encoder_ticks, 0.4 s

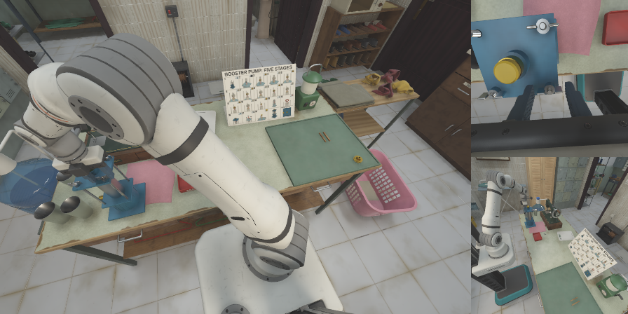R joints -53 32 92 0 57 55, 407 454 277, 0 0 -100, -4 -100 0, 45. Torso joints 580. Base. Camera -7 129 801, 56 -17 -81, -30 -96 0
1449,2407,3091,2047,2695,2674,45,580,0,0,2048

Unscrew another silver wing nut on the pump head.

1449,2407,3090,2047,2695,2674,6,580,0,0,2048
